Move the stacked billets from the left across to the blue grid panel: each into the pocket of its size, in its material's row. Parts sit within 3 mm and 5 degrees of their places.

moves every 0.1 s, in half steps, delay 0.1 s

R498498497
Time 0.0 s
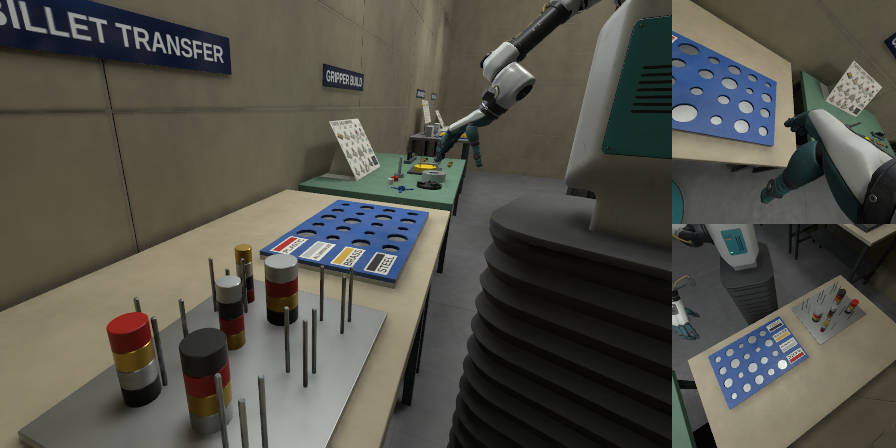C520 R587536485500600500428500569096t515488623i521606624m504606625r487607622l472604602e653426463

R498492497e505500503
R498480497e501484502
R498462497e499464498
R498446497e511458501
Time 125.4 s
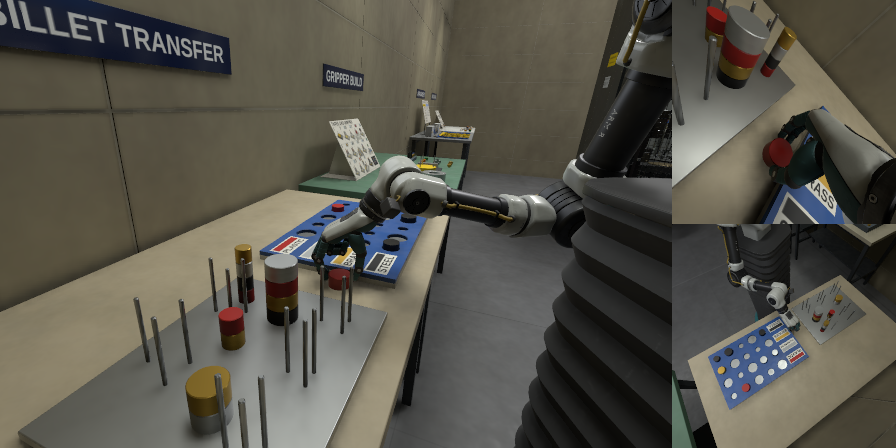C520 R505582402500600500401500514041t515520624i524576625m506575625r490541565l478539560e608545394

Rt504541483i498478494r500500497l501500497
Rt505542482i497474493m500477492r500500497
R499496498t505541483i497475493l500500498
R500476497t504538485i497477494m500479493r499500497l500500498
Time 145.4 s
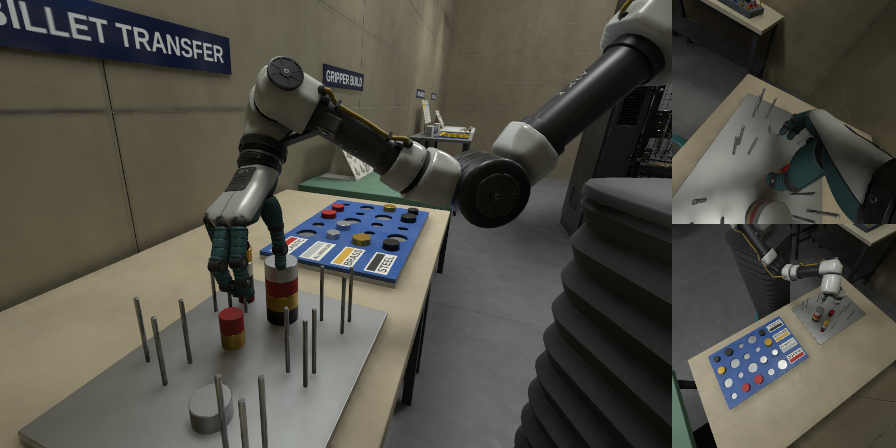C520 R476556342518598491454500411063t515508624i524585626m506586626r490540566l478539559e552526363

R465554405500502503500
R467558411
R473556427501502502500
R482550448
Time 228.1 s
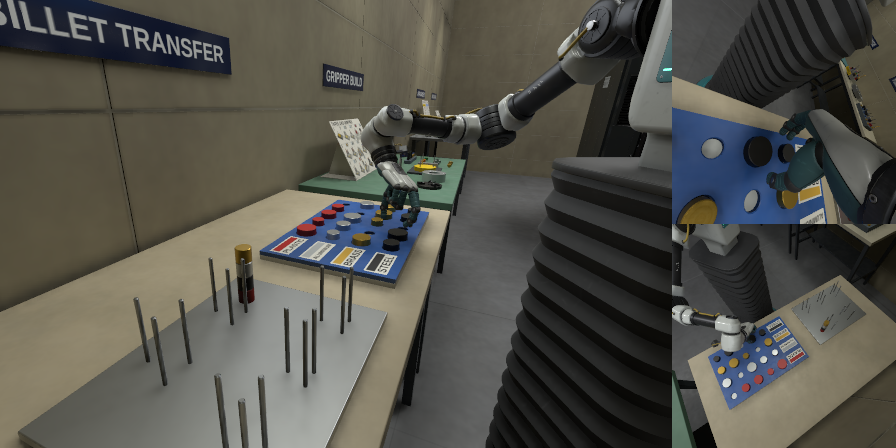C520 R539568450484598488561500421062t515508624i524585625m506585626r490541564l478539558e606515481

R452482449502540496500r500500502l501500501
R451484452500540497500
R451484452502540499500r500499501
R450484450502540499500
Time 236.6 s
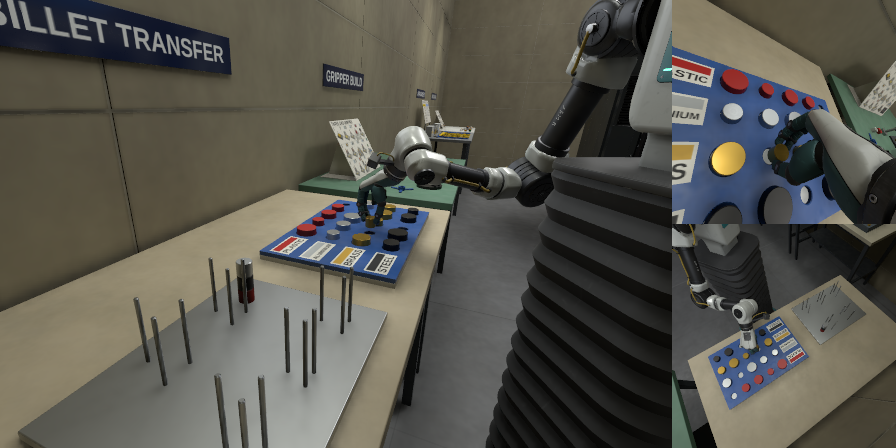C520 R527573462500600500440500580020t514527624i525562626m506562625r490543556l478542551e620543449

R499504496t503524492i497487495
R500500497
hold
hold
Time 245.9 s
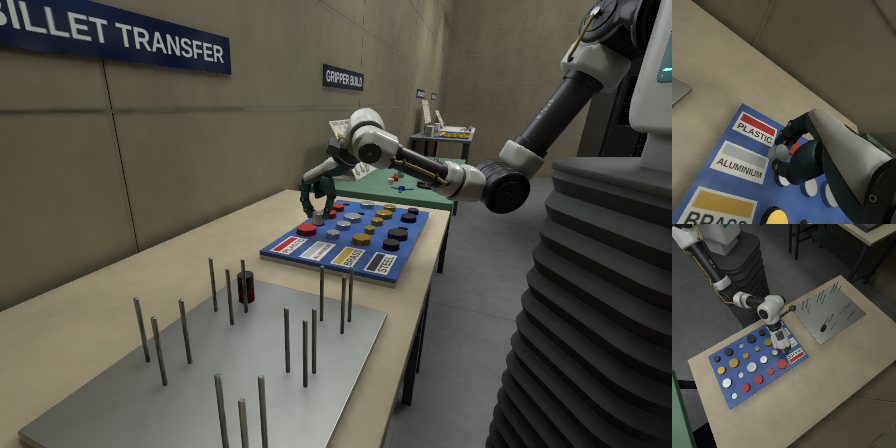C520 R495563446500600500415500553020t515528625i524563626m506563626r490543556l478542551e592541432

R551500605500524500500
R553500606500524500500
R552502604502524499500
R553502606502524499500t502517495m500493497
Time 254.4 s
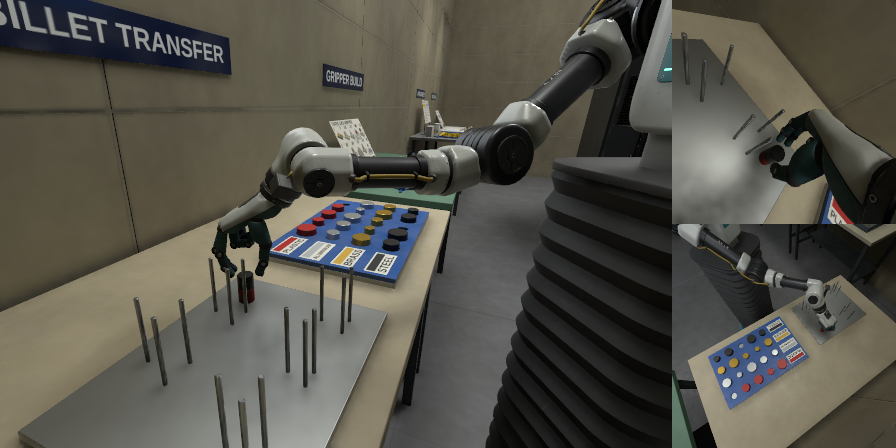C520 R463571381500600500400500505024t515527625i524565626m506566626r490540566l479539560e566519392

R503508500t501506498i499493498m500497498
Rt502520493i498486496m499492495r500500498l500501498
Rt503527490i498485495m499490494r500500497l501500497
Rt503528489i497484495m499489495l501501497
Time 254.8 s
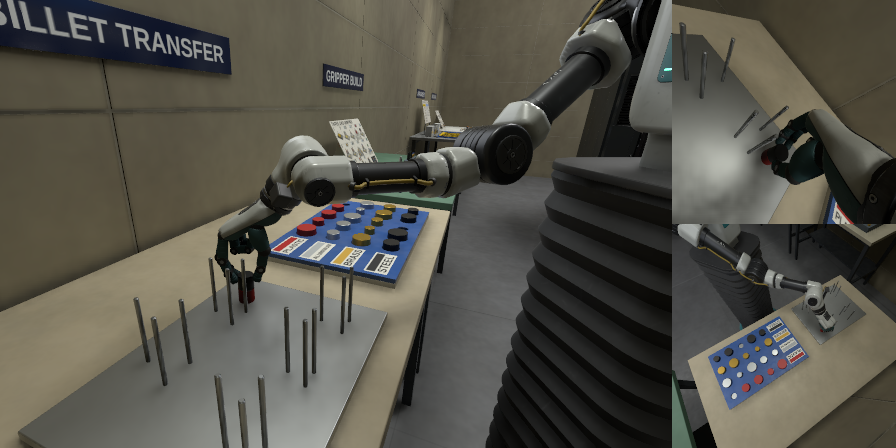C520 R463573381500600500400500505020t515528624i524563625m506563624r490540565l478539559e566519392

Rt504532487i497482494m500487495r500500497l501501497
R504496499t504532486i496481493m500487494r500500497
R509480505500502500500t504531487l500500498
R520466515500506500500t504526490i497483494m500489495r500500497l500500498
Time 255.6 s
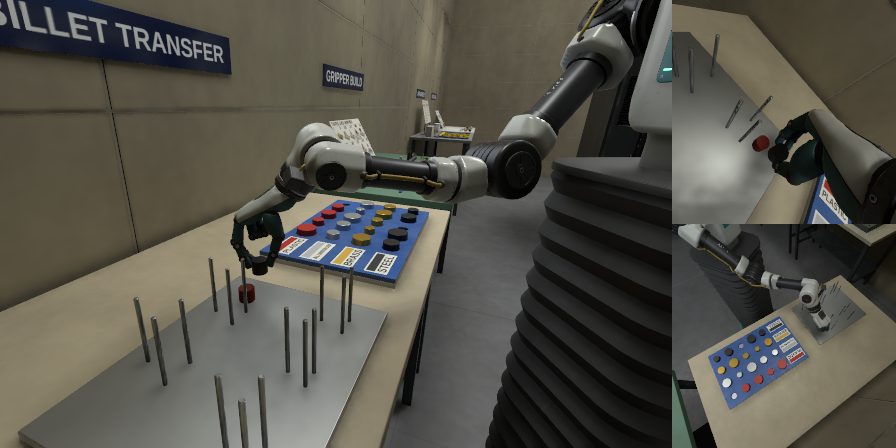C520 R472567391500600500401500516020t514529624i524563626m506564625r491541558l479541553e577530395

R585494588502530499500t503522493i498486496m500491497r499501499l500501498
R584494586502530499500t503523492i497486495m500491496r499501499
R585494588502530499500t504524492i497485495m500490496
R585494588500530500500r500501499
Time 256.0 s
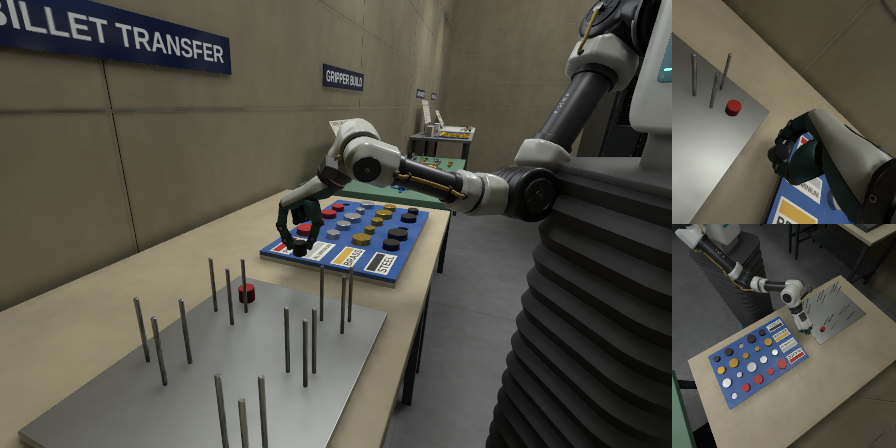C520 R489566408500600500406500535019t514529624i525563626m506564625r490542557l478542551e591540402

R587496587500530500500i497485495
R584494586502528499500t504523492m499491496r500501499
R584494586502528499500
R585494588502530499500t504521493i497486495m500492497
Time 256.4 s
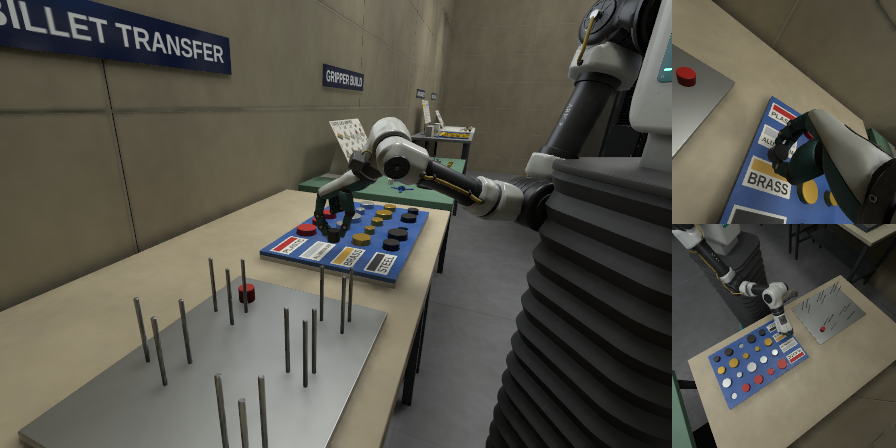C520 R506566425500600500415500553019t514529624i525563626m506563625r490543556l478542550e603546413

R585496588502530499500
R584496586502530499500
R584496586500530500500
R583496585500528500500
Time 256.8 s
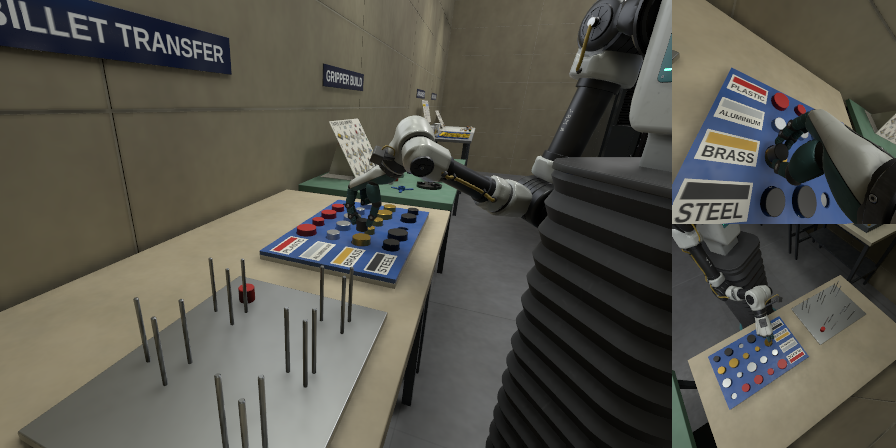C520 R523566442500600500428500569020t515529624i525563626m507564625r490543556l478542550e617548431

R584496586502528499500
R583498585502528499500
R582506583502530499500
R575514578499528498500
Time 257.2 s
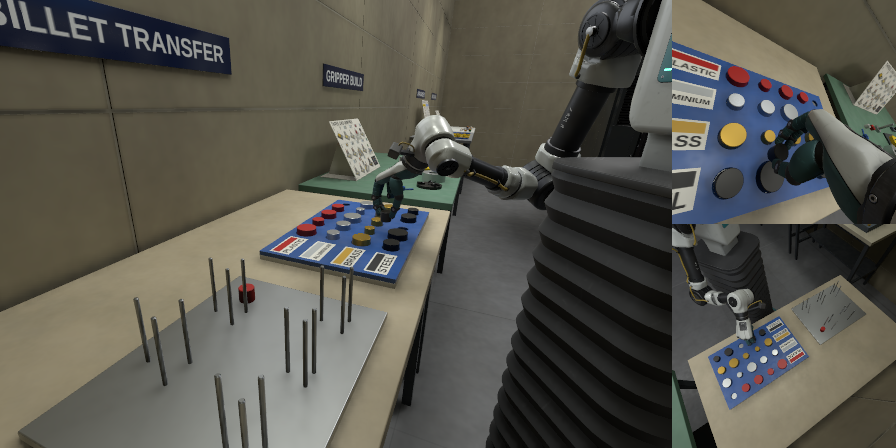C520 R539566460499600500442499582020t515529624i525563626m507564625r490543556l478542550e632538459

R560528562499522498500
R542538543500516500500
R521536519
R507522505
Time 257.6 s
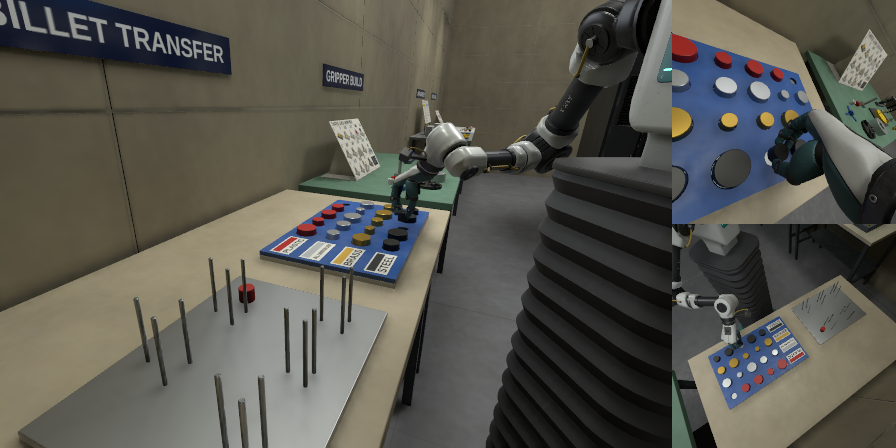C520 R551572471499600500454500589020t515529624i525563626m507564625r490543556l478542550e640525474

R499510496502500499500
R498506497
hold
hold
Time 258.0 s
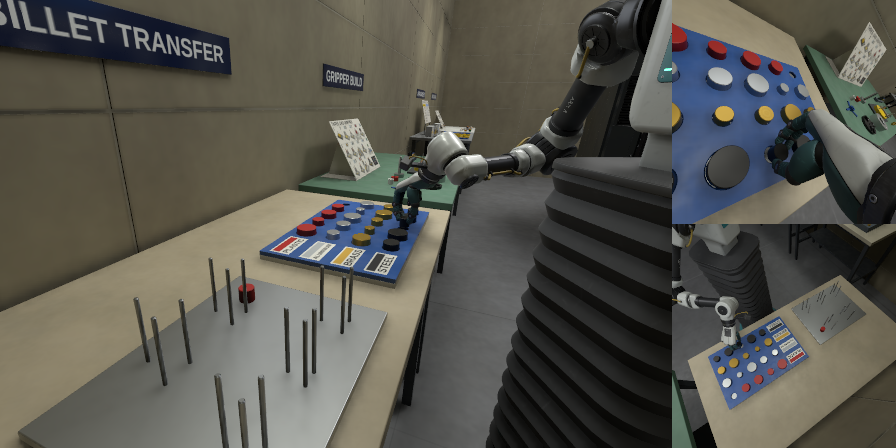C520 R551575472500600500455500589020t515529624i525563626m507564625r490543556l478542550e641527472

hold
hold
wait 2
R495498494
hold
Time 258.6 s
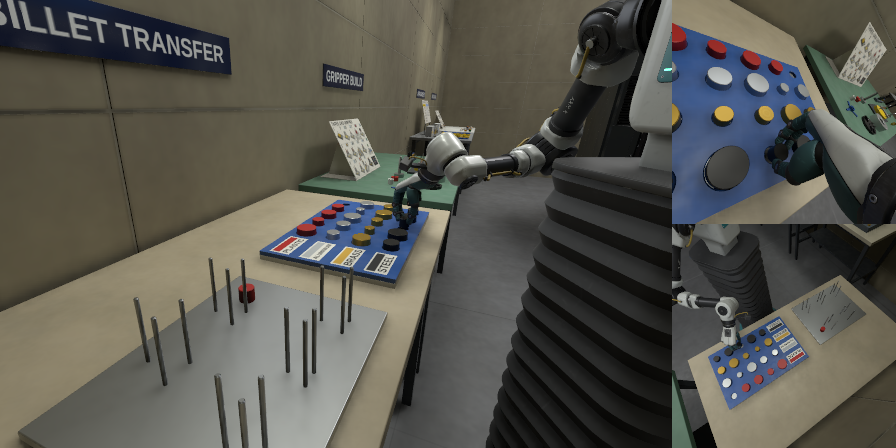C520 R551575472500600500455500589020t515529624i525563626m507564625r490543556l478542550e640527471

hold
hold
R499498498
R498500501
R498502501
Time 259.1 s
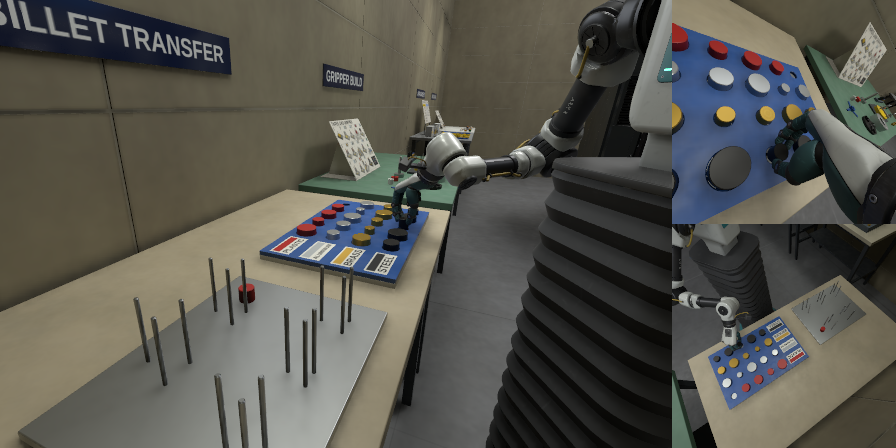C520 R551575471500600500455500589020t515529624i525563626m507564625r490543556l478542550e640528471

R500506500
R500508497
R500510497
R498508497
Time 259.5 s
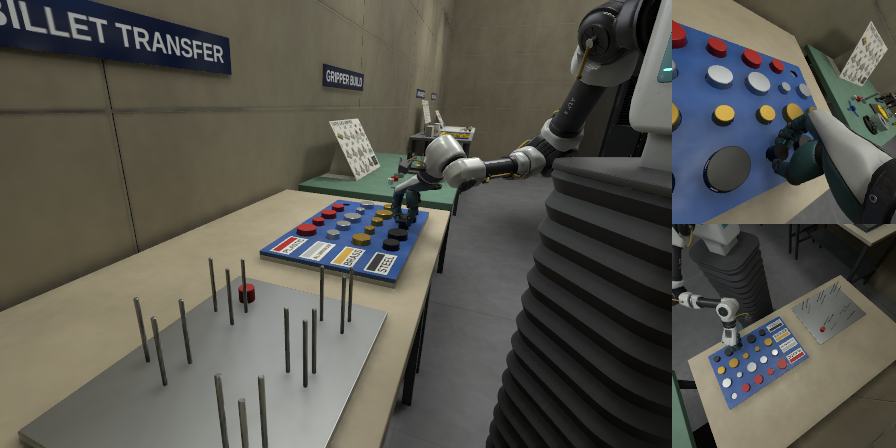C520 R551577472500600500455500589020t515529624i525563626m507564625r490543556l478542550e641528470

R498508497
R498506497
hold
hold
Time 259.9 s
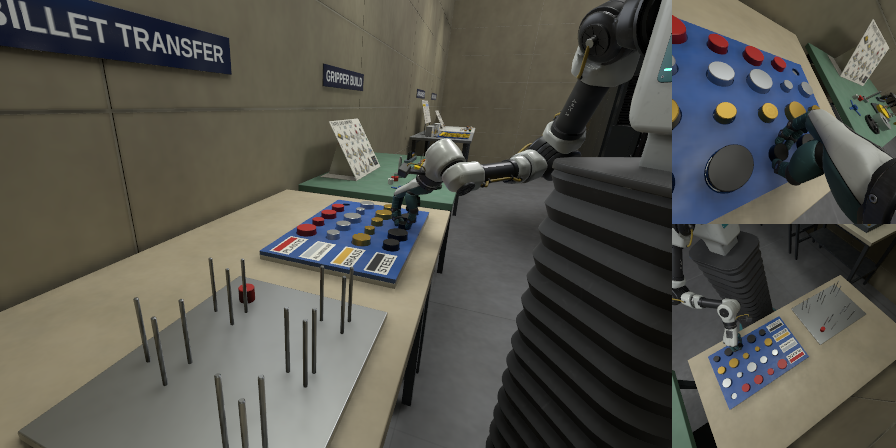C520 R551579472500600500455500589020t515529624i525563626m507563625r490543556l478542550e641530468

Rt503516495i497489496m500495498
Rt501505499i499496499m500498499
R499496498t500499500i500501500m500501500
R499492498t500497500i500503500m500503500
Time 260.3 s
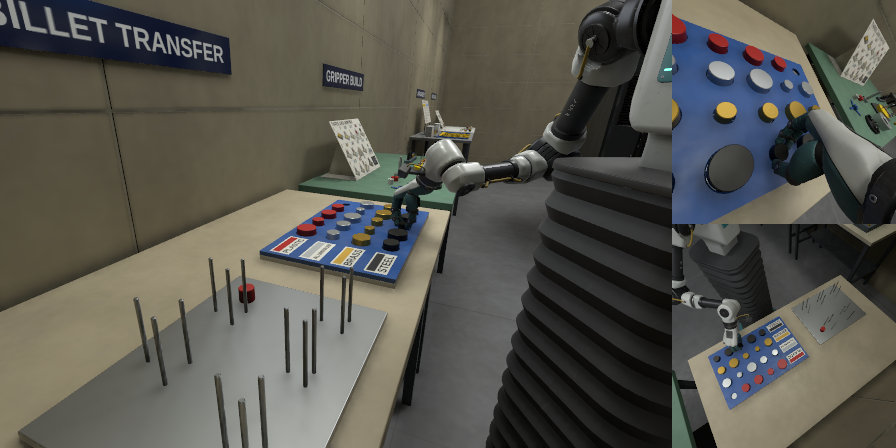C520 R551579472500600500455500589022t515527624i525564626m507564625r490543556l478542550e641530468

R500476497t500496500i500505500m500505500
R497460492500498500500t500489500i500514499m500513500r500499504l500498504
R479454476500492500500t500491500i500511499m500510500r500499503l500499503
R458460457500486500500t500494500i499507500r500498507l501498506
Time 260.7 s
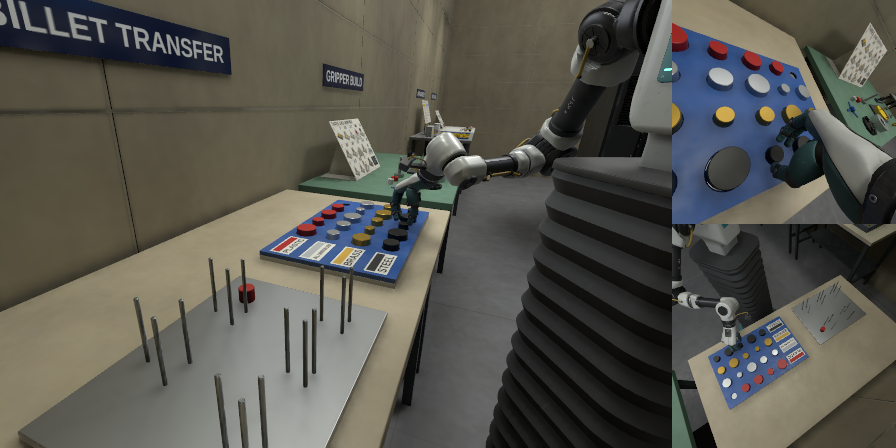C520 R550573471500600500453500588042t515518624i525575625m507575625r490542558l478540553e639528471

R438472435500478500500m500501500r500499504l500499503
R426482420500474500500
R421492414500472500500r500500502l500500502
R420494413500470500500r500500502
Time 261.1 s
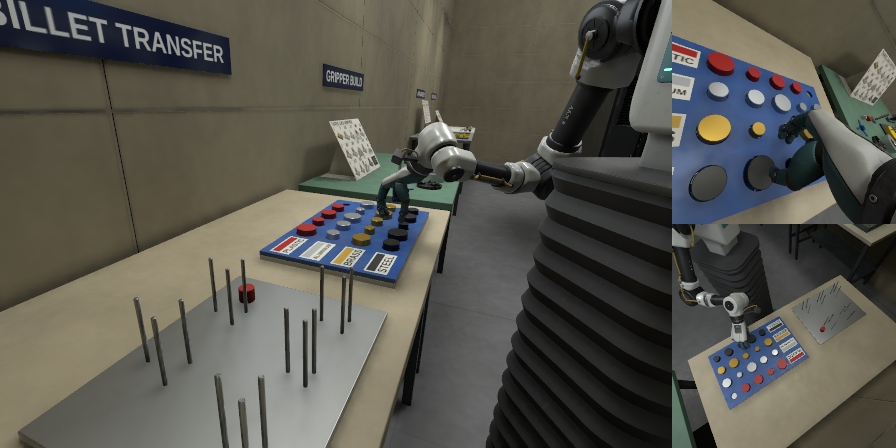C520 R536569457500600500439500579045t515517624i524576626m507576625r490541563l478539556e628543449

R420498415500470500500r500500502
R420496415500470500500r500500502l500500502
R420496415500470500500
R421496414500470500500
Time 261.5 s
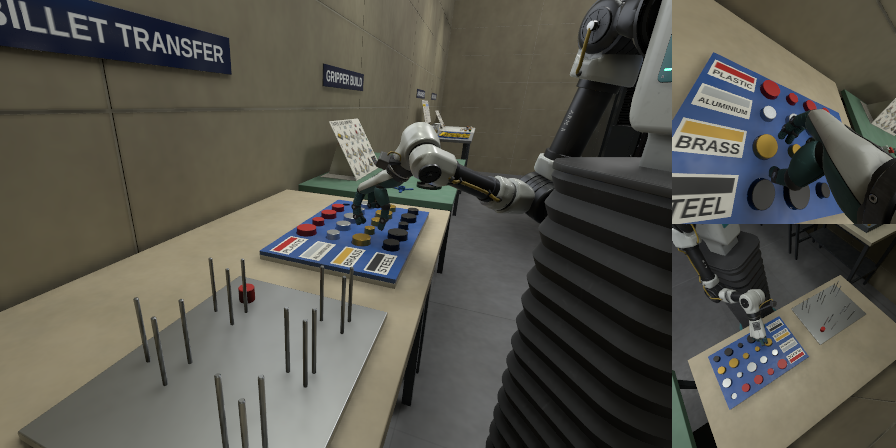C520 R520569441501600500424501565045t515517624i524576626m507576625r490541565l478539559e614548427

R423496416501470502500r500500501l501500501
R423496416500470503500
R423496416498470501500
R423496416498470501500
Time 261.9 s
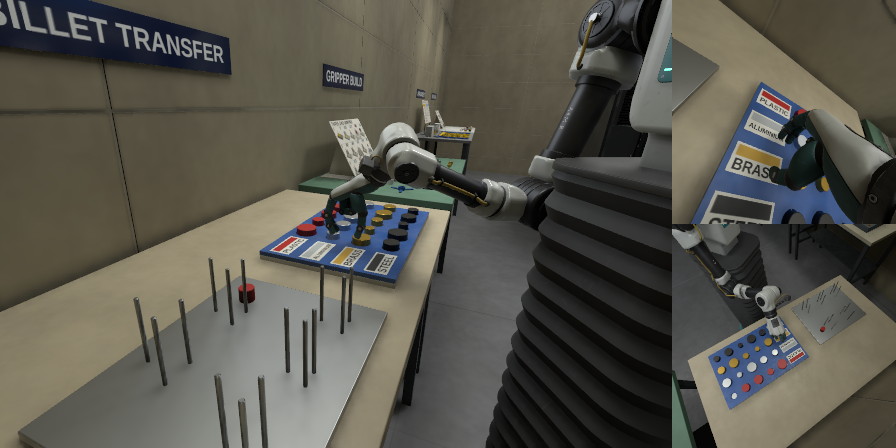C520 R504569424500600500412500548045t515517624i524576626m507576625r490541566l479539560e601546412

R423496416500470500500
R423496416501472502500
R424496417500472503500
R426496416498470501500
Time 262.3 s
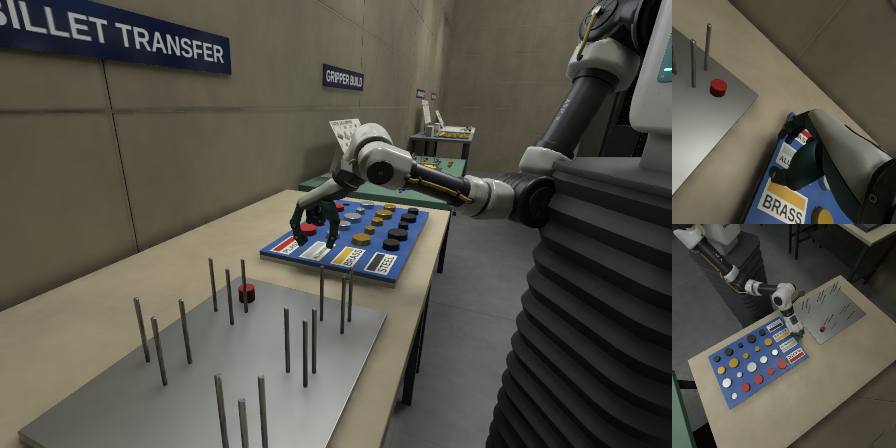C520 R488569408500600501405500530045t515517624i524576626m507576625r490541566l479539560e589540402

R426494416498470501500
R424494417498472501500
R425500419498472501500
R428504422500472503500
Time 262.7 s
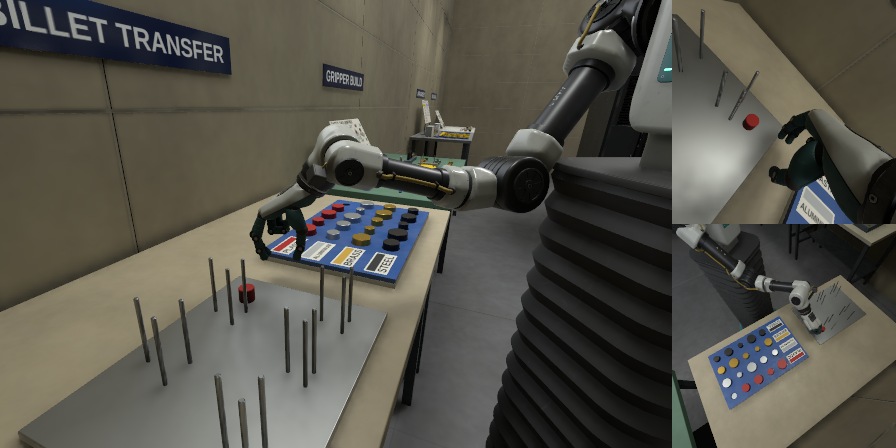C520 R473569392501600500400501510045t515517624i524576626m507576625r490541566l479539560e576529396

R439514433500476503500
R456520451498482501500
R479522473
R493516491
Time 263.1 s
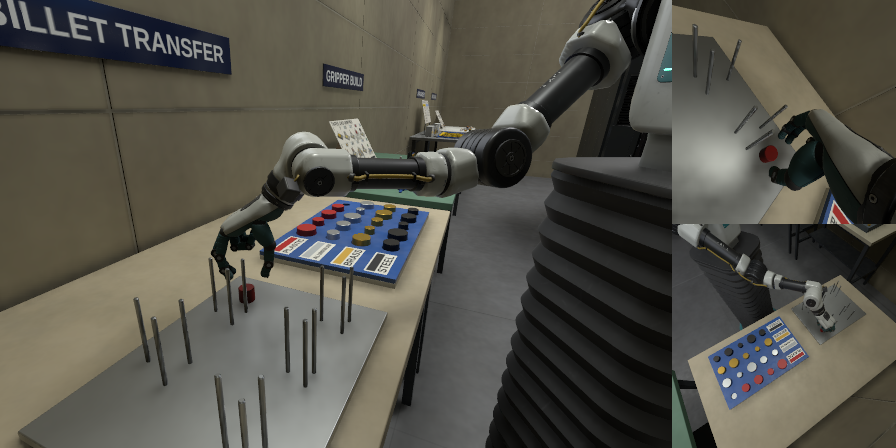C520 R463572381501600500400501496045t515517624i524576626m507576625r490541566l479539560e566519393

R502512499
R503504500
hold
hold
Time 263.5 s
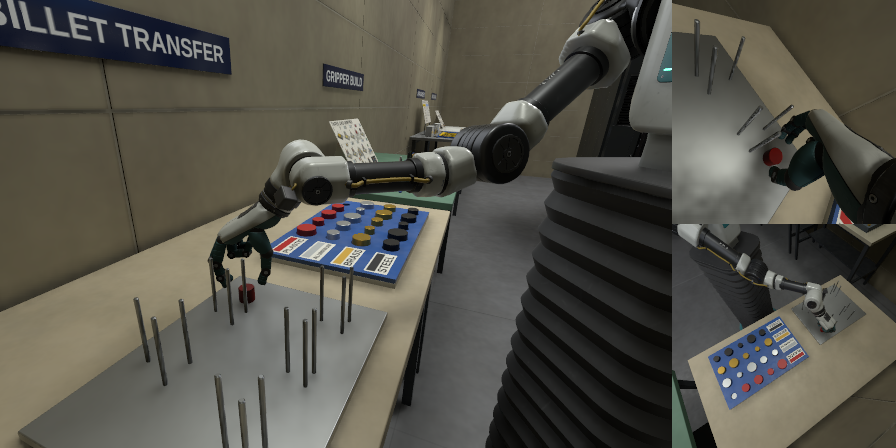C520 R463574381500600500400500497045t515517624i524576626m507576625r490541566l479539560e566519393

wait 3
R506496501
R507496502
hold
hold
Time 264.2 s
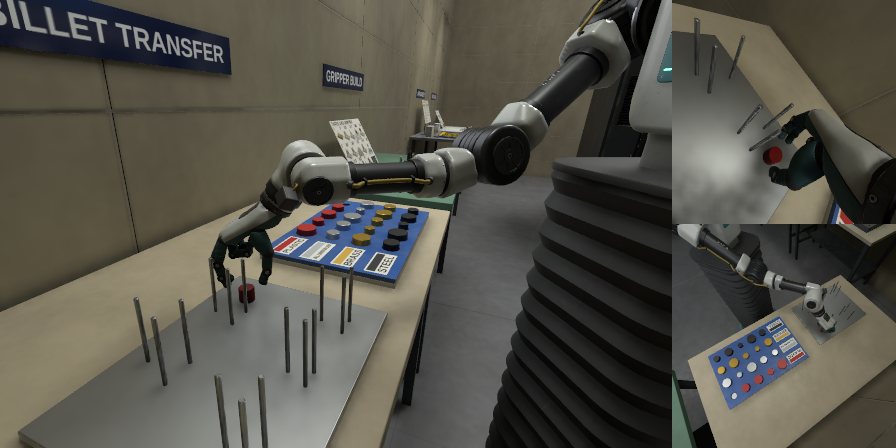C520 R463574382500600500400500497045t515517624i524576626m507576625r490541566l479539560e566520394

hold
R502510499t500510500i500490499m500491500
R503522498t500512500i500487499m500489500
R504524499t500511500i500487500m500489500
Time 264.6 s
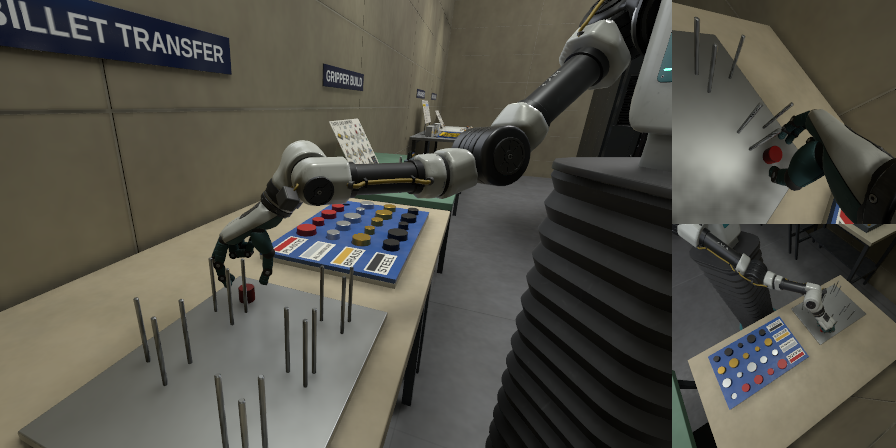C520 R463576382500600500400500497036t515521624i524572625m507572625r490541566l479539560e566520394

R503514498t500502500i500499500m500499500
R502506499t502516495i499494498m499494497r500500498l500500498
Rt504532487i498486495m499487494r500500497
Rt505540480i497479492m499481491l501500497
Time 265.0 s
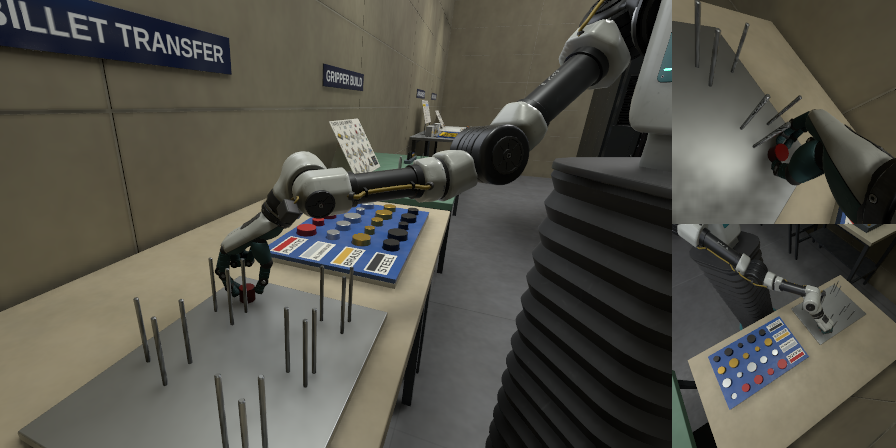C520 R463579382500600500400500497021t515529624i524565625m506565624r490541565l479539559e566519394

Rt505537482r500500497
Rt504532486i497480493m499483493r500500497l501500497
R504494499t503526490i497483495m499485495
R504476502r500500497l500500498
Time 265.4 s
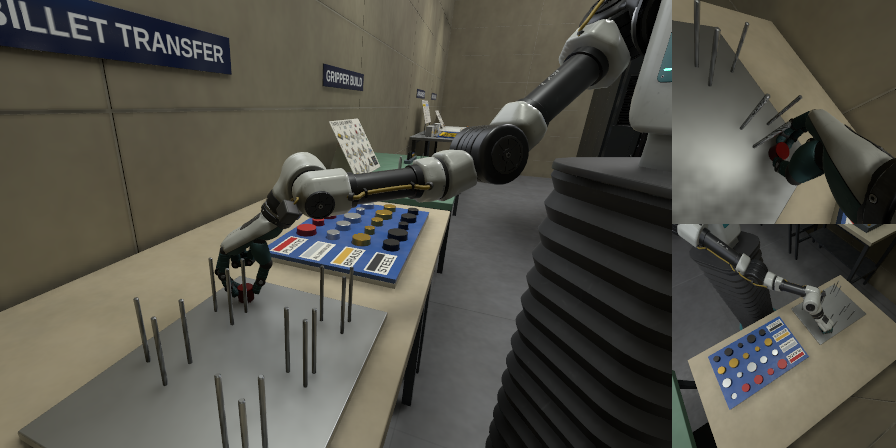C520 R463579382500600500400500497019t515531623i524565625m506565624r490541562l479539556e566520394

R507458509t503525490i497485495m500487495l500500498
R514452537501506502500t502523491i498486495m500488495r500500497l500500498
R526460571502512499500t502521493i498487496m500489496l500501498
R533470596500516500500r500501498l500501498
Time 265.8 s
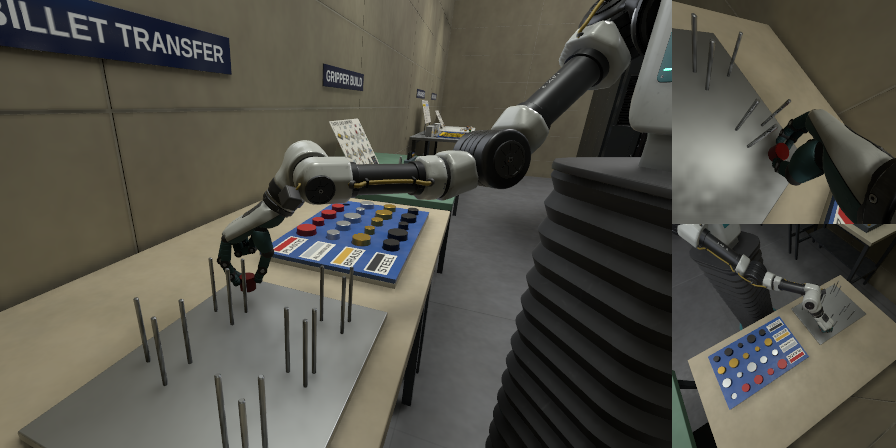C520 R465573387500600500400500500020t515530623i524564625m506564625r490540559l479540553e570525397

R535478605500516500500t502525491i498486495m500488495
R539486610500516500500t503528489i498485494m499487494r499501499l500501499
R539486610502516499500t503529488r499501499
R539486610502516499500t503526491i497487496m499489495l500501499
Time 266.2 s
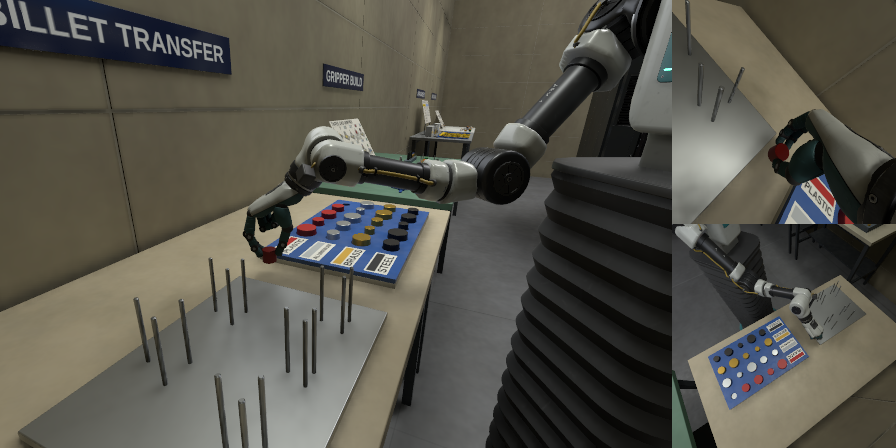C520 R472569407500600499401500510019t515529624i524563625m506564625r490541557l479541552e576533408

R536486609500518500500t502521493i498489497m500491496r500501499
R537486611500518500500r500501499
R539486610500518500500
R539486610502516499500
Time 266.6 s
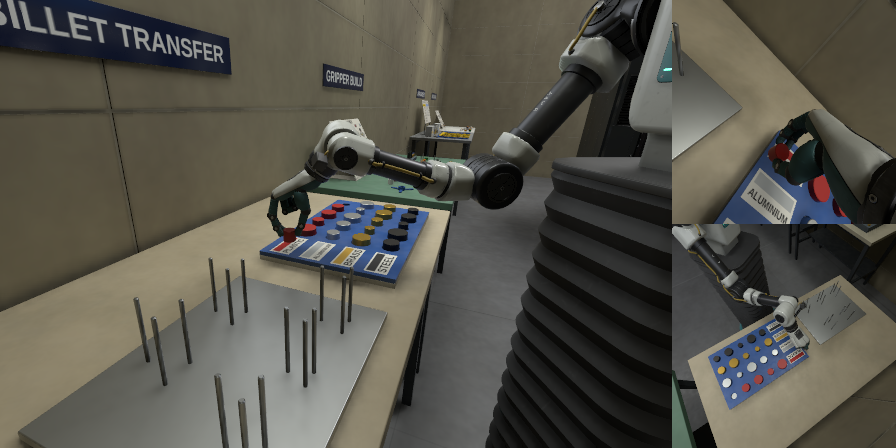C520 R479567430500600500403500522020t515529624i524564625m506564625r490542556l478542551e582537424

R538488608502516499500
R539490610500518500500t502520493i498489496r500501500
R539492610500518500500
R537494611500518500500
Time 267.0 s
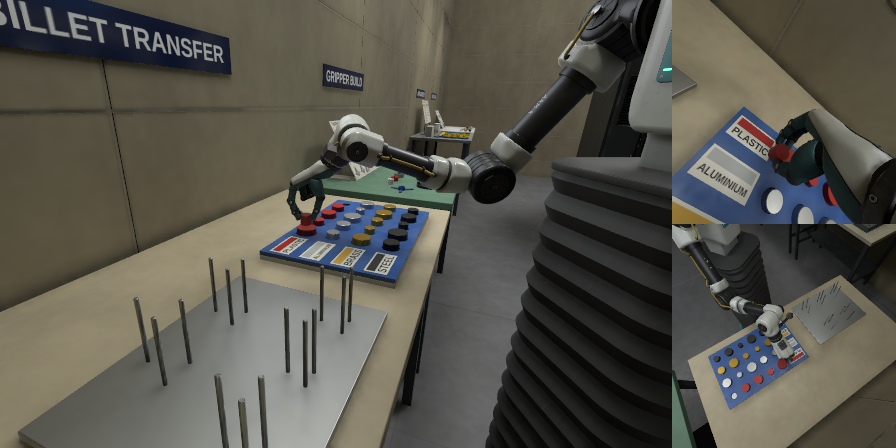C520 R487566451500600500406500534020t515529624i524564625m506564624r490543556l478542551e589537442

R537496611502518499500
R538496608500518500500t502522493i498488496m500490496
R538496608500516500500t502523492
R539496610500516500500
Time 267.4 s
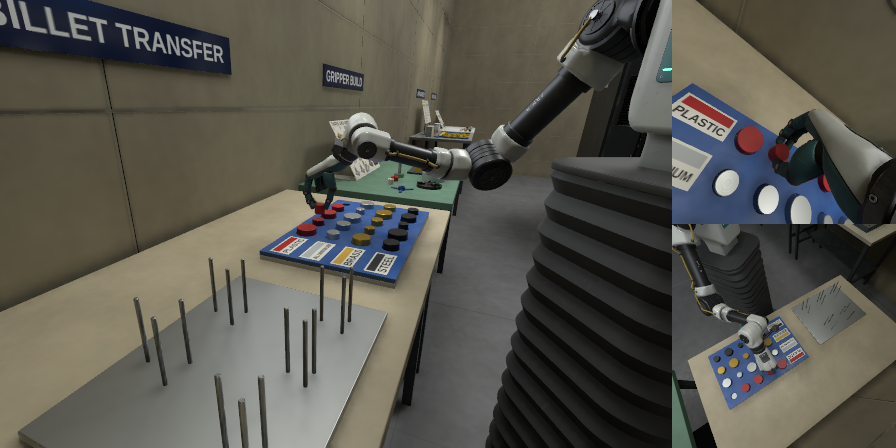C520 R494566473500600500411500545020t515529624i524564625m506564624r490543556l478542551e596531460

R537496611502518499500
R539496610500518500500
R536496609501518502500
R539496610501518502500
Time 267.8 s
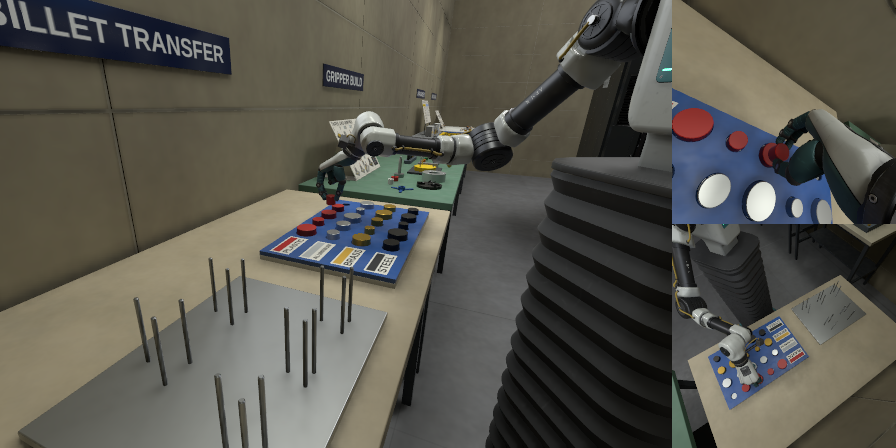C520 R501566496500600500416500555020t514529624i524564625m506564624r490543556l478542551e604521476

R536498607500516500500
R536504607500516500500
R534516601502516499500t503524492i498487496m500489496
R529530582502514499500
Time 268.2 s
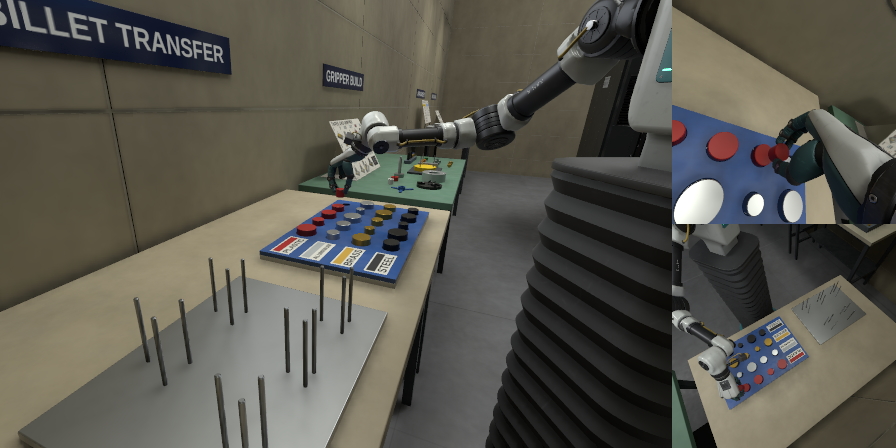C520 R509567517500600500423500564020t514529624i524564625m506564624r490543556l478542551e607511484

R519536556500510500500t503527490i497485495m500487495
R511532527t504530488i497484494m499486494
R503520508i497483493
R503510498503500500500t503523492i498487495m499489495r500500499
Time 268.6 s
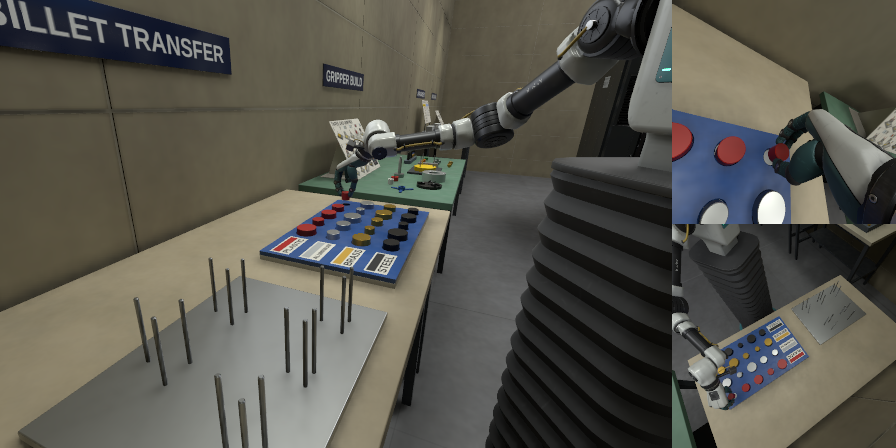C520 R512573528500600499427501568020t514530624i523564625m506564625r490543556l478542551e606513483

R502504496t502520493i498489496m500491496
hold
Rt503521493
hold
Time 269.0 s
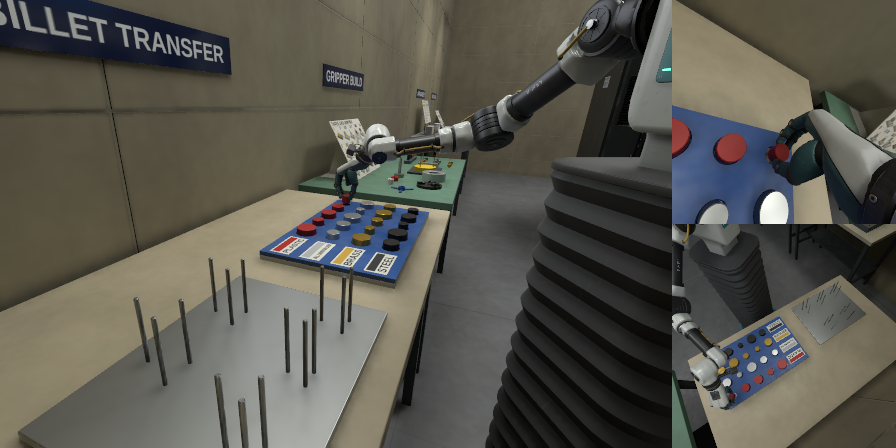C520 R512575528500600500427500568020t514529624i523564625m506564624r490543555l478542551e606514482

Rt503522493i499488496m500490496
hold
hold
hold
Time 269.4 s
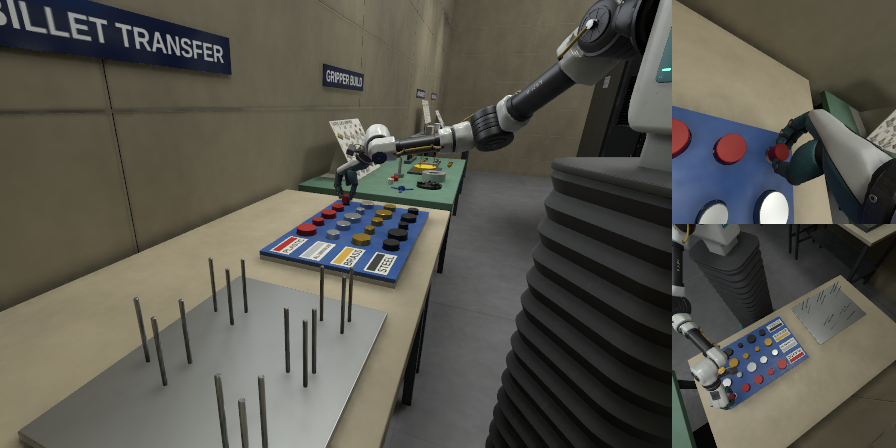C520 R512575528500600500427500568020t515529624i524564625m506564624r490543555l478542551e606514482

R499496496
hold
hold
hold
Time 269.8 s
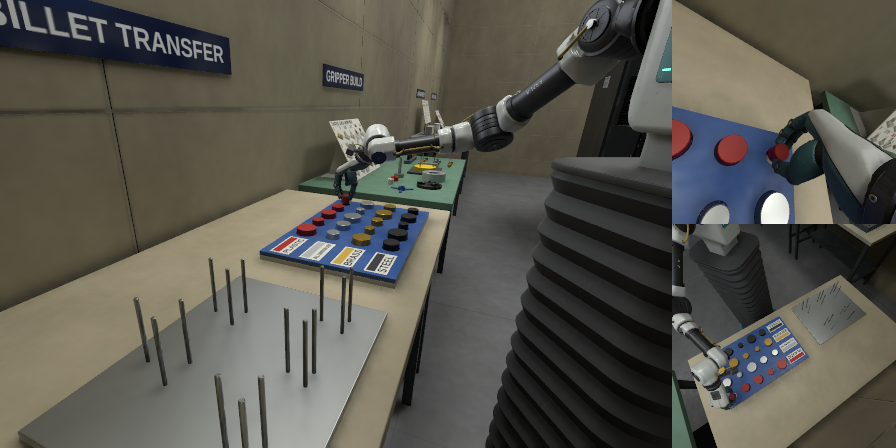C520 R512575527500600500427500568020t515529624i524564625m506564624r490543555l478542551e605515482

R503496498
R503498498
R504500499
R504504499
R503506498
R502508496
